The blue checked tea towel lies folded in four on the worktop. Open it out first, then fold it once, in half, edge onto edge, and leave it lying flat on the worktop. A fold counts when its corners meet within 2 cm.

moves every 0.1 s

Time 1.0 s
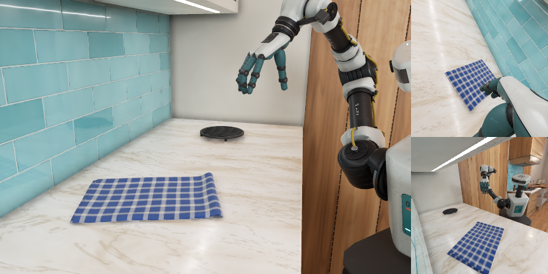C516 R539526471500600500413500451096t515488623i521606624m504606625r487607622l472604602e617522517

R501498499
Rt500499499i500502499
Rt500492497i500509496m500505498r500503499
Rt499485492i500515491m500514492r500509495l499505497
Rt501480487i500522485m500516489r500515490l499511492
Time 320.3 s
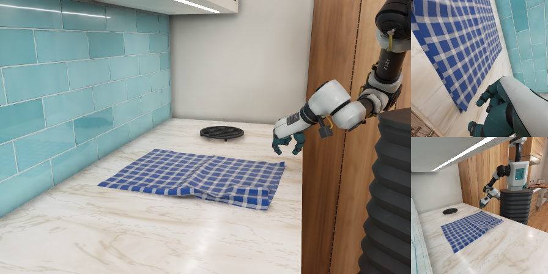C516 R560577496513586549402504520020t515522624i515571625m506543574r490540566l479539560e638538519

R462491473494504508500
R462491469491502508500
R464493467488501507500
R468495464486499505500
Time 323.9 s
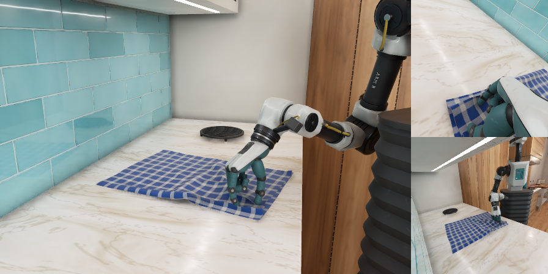C516 R524587433508597477405501470021t515521624i515572626m506543574r490540566l479539559e611561486

R495499479496491499500
R496499480498495499500
R496498482499498499500
R497496484t500500501
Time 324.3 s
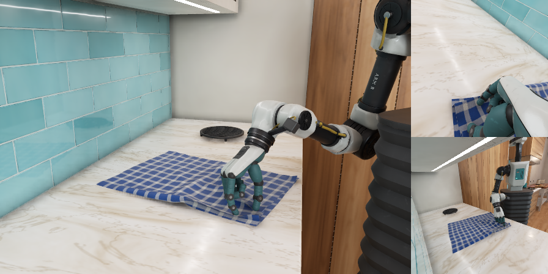C516 R522587424512596474408501460021t515521624i515572626m506543574r490540566l479539559e608563479

R496491488
R495486492
R493479496
R491475500t500500499
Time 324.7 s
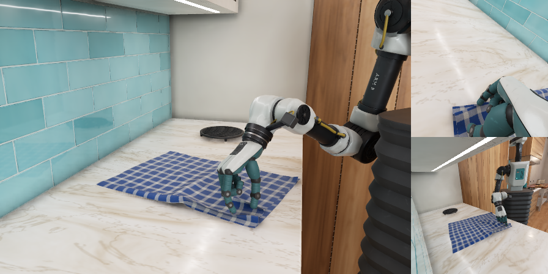C516 R520582420513596474408501460021t515521625i515572626m506543574r490540566l479539559e604563474

R488473505
R486475510
R488480510
R494489505
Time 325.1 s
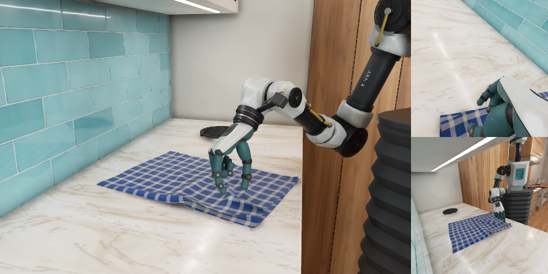C516 R515573424512596474408501460021t515521624i515572626m506543574r490540566l479539559e595560481

hold
hold
hold
hold
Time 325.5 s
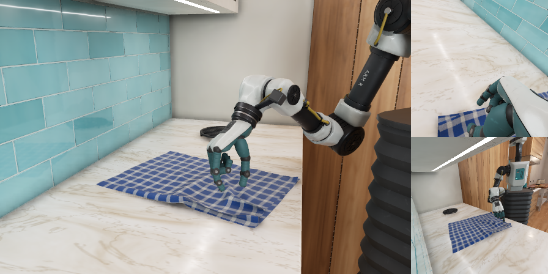C516 R515572424513596474408501460021t515521624i515572626m506543574r490540566l479539559e594560481

hold
R501499501
R501499501
hold
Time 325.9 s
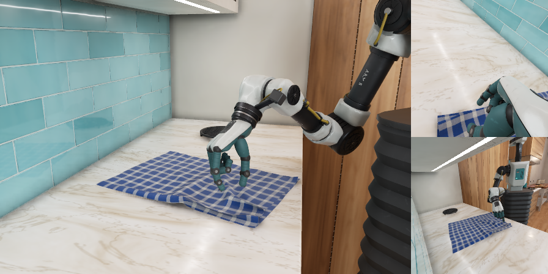C516 R515572424512596474408501460021t515521624i515572626m506543574r490540566l479539559e594559482

hold
R505497506503493499500t500504500i500494499
R509495513506485497500
R511494518507482496500t500504500i500495500
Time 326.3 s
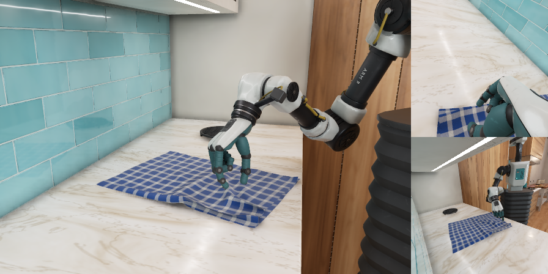C516 R516571427516596479413504452017t515524624i515568625m506543574r490540566l479539559e592557488

R511494518507481496500t500504500i500497500
R512494517506481496500t500501500i500499500
R512494516506481495500t500509498i501491498m500500499r500500499l500500499
R513494517506482495500t500503499i500497499m500501500r500501500l501500500
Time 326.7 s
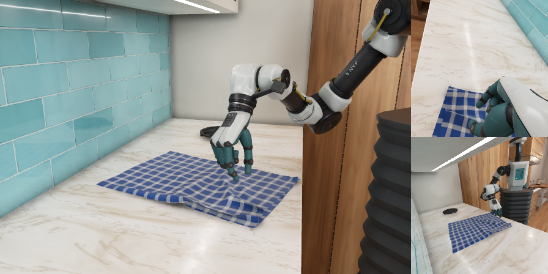C516 R521570435526596493429514431010t515528624i516564625m506543574r490540566l478539559e585548502

R513495518505481495500t501510498i501490498m500500498r500500498l501500498
R513496518505481494500t500499500i500501500m500500501r500500501l501500500
R513497519504481494500t501505499i501495499m500500498r500500498l500500499
R514497519503481494500t499494502i499507502m500500502r500500501l500500501
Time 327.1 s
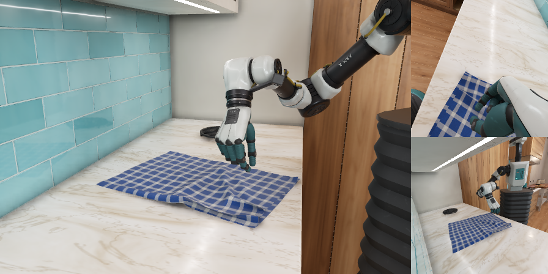C516 R527568444533594508450524417003t516533623i516559624m506543573r490540565l479539558e579538512

R516499519502481494500m500500501l500500501
R517501518501482493500
R517502518501482493500
R518503519500481493500
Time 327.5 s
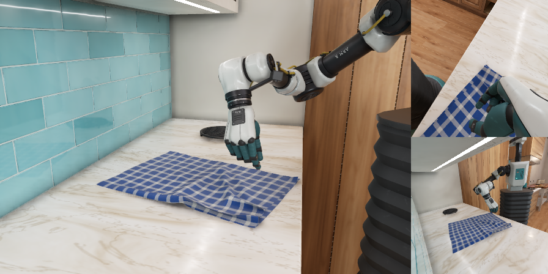C516 R533569451537591517473529408010t515529624i515564625m506543574r490540566l479539559e577528520

R518505519498481493500
R519506519497481492500
R519507519496482492500
R520507519495482493500
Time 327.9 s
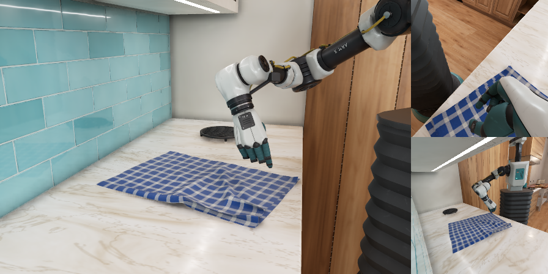C516 R541571460540588526504526404011t515528624i515564625m506543574r490540566l479539559e577522524

R520508519494482493500
R520507519493482493500
R520508519493483493500
R518507517493485494500
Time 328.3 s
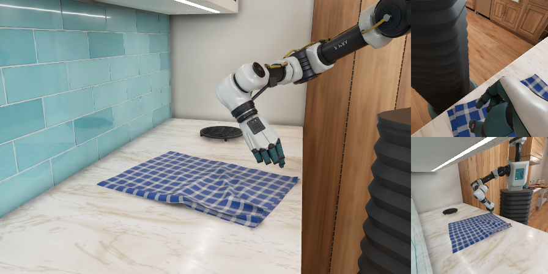C516 R548575468542587528527517405011t515528624i515564625m506543574r490540566l479539559e578516528

R515505514494488495500
R509502508496493497500
hold
hold
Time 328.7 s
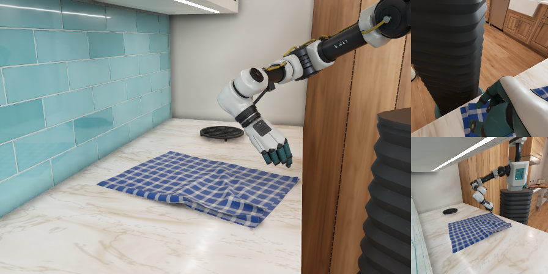C516 R553577473543586527541508409011t515528624i515564625m506543574r490540566l479539559e579514529

R500499499
hold
R501503498
R503508495501500500500
R503514494
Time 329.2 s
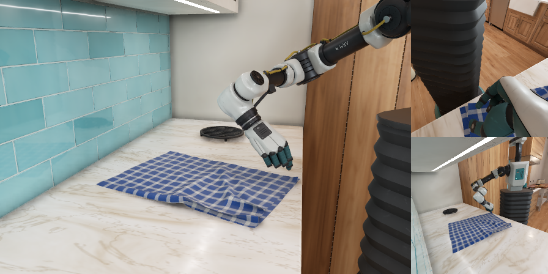C516 R554579472543586528541509409011t515528624i515564625m506543574r490540566l479539559e580517528

R502517496
R501517498
R501514499
R500510499
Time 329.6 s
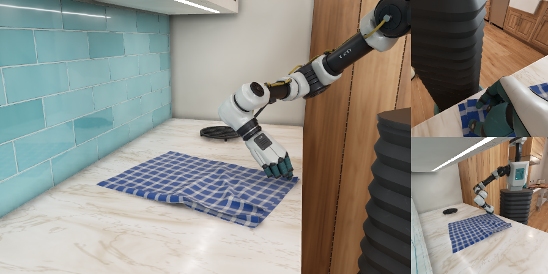C516 R554586472543586528541509409011t515528624i515564625m506543574r490540566l479539559e584528524

R500507499
hold
R500501499i499502500
R500501501
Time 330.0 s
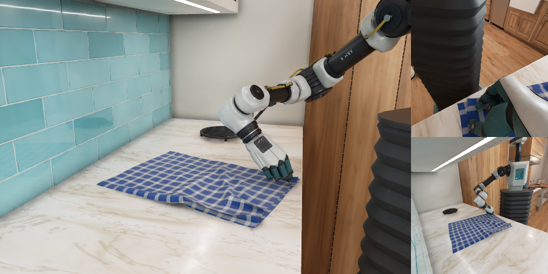C516 R554587471543586528541509409010t515528624i516563625m506543574r490540566l479539559e585530523

R500501503
R501501505i499503501
R502501506i499503501
R502501505
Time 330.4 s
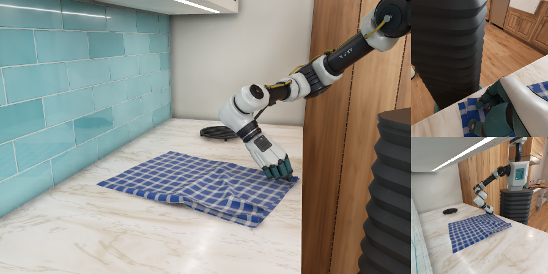C516 R555587473543586527541508409011t515528624i515565625m506543574r490540566l479539559e584528524

hold
hold
hold
R501498501497494502500t500495500i498508500
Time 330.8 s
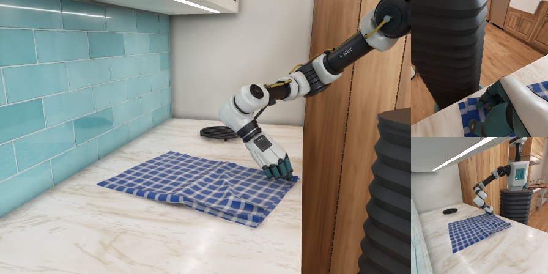C516 R555587473543586527542508409011t515528624i515565625m506543574r490540566l479539559e584527525

R502495501493487503500i498509500
R503493500490484503500i499509500
R502491499489484503500i500504500
R502490500489484503500i501498500
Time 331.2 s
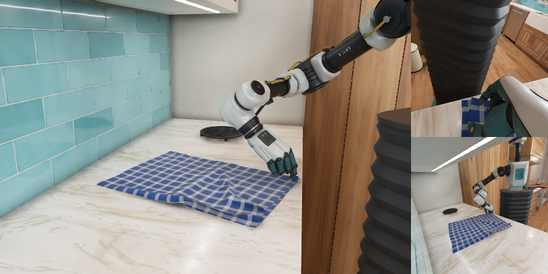C516 R555585474533592523560498420020t515524624i514574625m506543574r490540566l479539559e583525526

R502490500490484503500i501496500
R502490500490484502500
R501491499489484502500
R502491499489484502500
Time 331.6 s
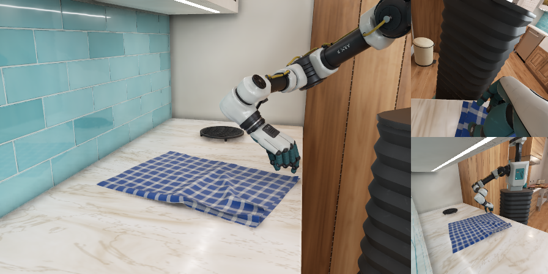C516 R555582474525596515577490437019t515523624i515571625m506543574r490540566l479539559e582521527

R503492499490484502500
R505492499490485502500
R506493498489485502500
R506494498489484502500
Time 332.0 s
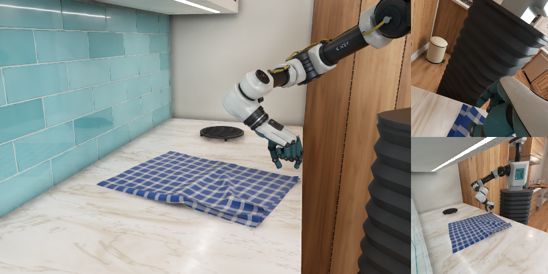C516 R557579473519598505589485457019t515523624i515571625m506543574r490540566l479539559e581518529

R506495498489484502500
R507497498489485501500
R508497497489485501500
R508498497489485502500
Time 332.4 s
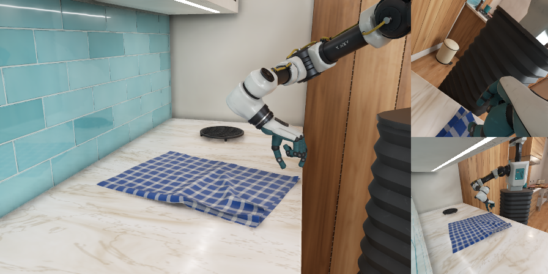C516 R560578472517598494596482480019t515523624i515571625m506543574r490540566l479539559e580516529

R507499498489485503500
R507502498489485503500
R506503498488485504500
R504505499488485504500
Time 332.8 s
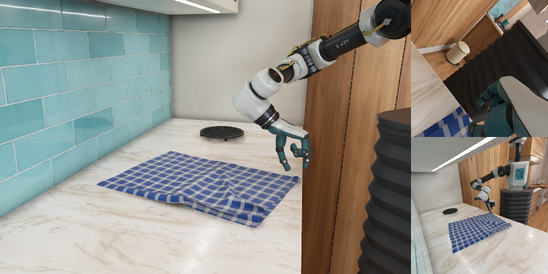C516 R562579471515597481599486504019t515523624i515571625m506543574r490540566l479539559e581513531

R502506500489486505500
R501507500489486505500
R501506500490487505500
R500503499493491503500
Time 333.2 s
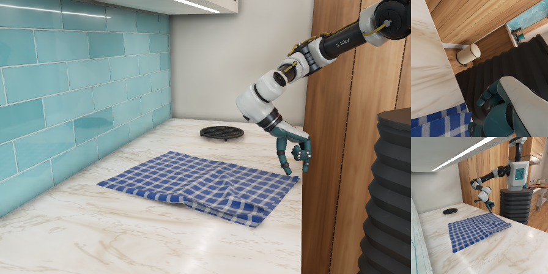C516 R563582471513594469597494523019t515523624i515571625m506543574r490540566l479539559e582511532

R500501499497496502500
hold
hold
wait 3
R500498498
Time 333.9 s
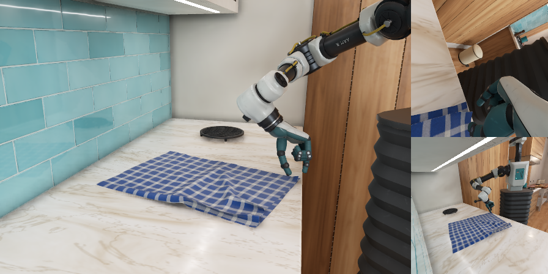C516 R562583471512594468597496525019t515523624i515571625m506543574r490540566l479539559e581511532

hold
hold
hold
R499503499500500498500
R499508499501500497500
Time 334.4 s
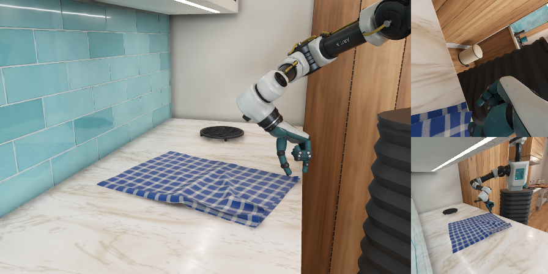C516 R562582471513594468597496525019t515523624i515571625m506543574r490540566l479539559e582512532

R500509498
R500508498
R500506498
R500504499
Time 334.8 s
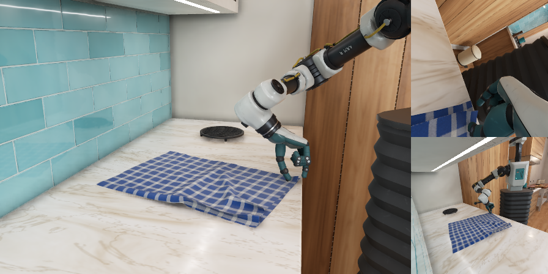C516 R562587471515594469597493525019t515523624i515571625m506543574r490540566l479539559e586522529

R500502499
hold
hold
Rt502499500
Rt502501500i500498500
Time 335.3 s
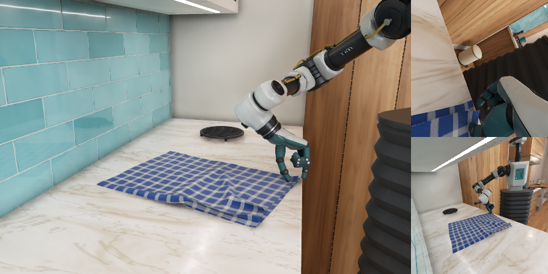C516 R562587471515594469597493525018t514524624i515571625m506543574r490540566l479539559e587523528

R499500499t502506499i501493499m500500499r500500499l500500499
Rt501501500i500498500m499500500r500500501l500500501
R498500498t502510498i501490498m500500499r500500499l500500499
Rt501500500i499500500m500500501r500500501l500500501
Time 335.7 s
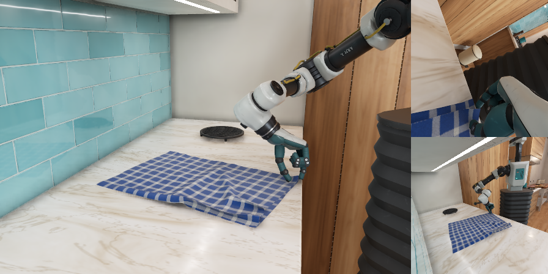C516 R561587471515594469597493525009t514529623i516563624m506543573r490540566l479539559e587524528

R498499498t502508499i501491498m500500499r500500499l500500499
Rt500500501i499500501m500500501r500500501l500500501
R498499498
R498499498t501506499i500494499m500501500r500500499l501500499
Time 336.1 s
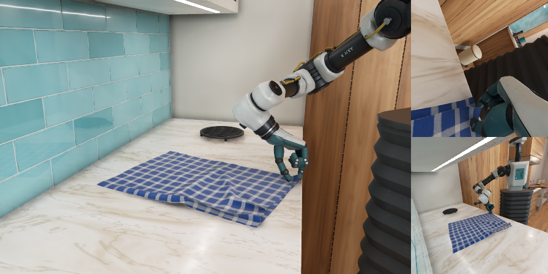C516 R561587471515594469597493525006t514531624i515562625m506543574r490540566l478539560e587525527

R498500498t502519494i503480493m500500497r500500497l501500497
R498500498t504526490i505474489
R499499499t502518493i503484493m500500497r500500497l501500497
Rt501511496i502490496m500500497r500500497
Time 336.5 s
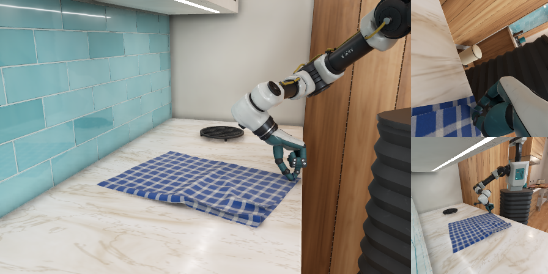C516 R560587471515594469597493525000t515541621i517551622m506544570r490540562l479539556e587526526

Rt501506498i501495498m500500497r500500497l501501498
Rt501502500i500497500m500500497r500500497l500500498
Rt500499501i499500501m500500497r500500497l500500498
Rm500500497l500500498
Rt501500501i500501500m500501498r500501499l500501499
Rt501499501i500501500m500501500r499502500l500501500
Rm500500502r499501502l500501502
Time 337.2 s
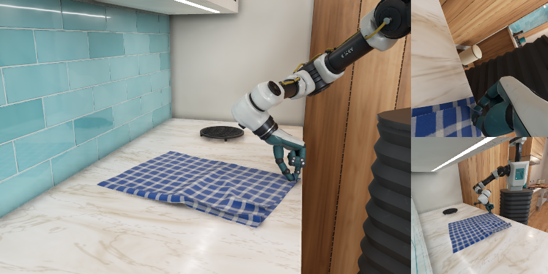C516 R560587471515594469597493525000t515539623i517554624m507544565r491540558l479540553e587526526

Rt501498501i500501501m500499503l500500502
Rm500499503r500500503l500499502
Rm500500503l500499502
Rm500500503r500500502l501499502
Rt501504499i501494498r500500502
